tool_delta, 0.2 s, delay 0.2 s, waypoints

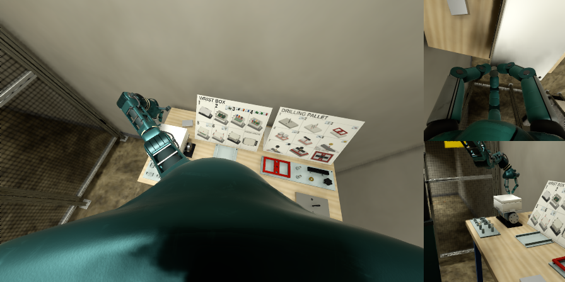R -309 675 463, -1 100 -1, -49 -1 -87, 15, tips 0 -16 152, 13 7 152, -14 8 151. Base. Camera 853, 0 89 45, 100 0 0

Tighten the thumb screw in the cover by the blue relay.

R501500499502494560486t500511495i485492492m514492492
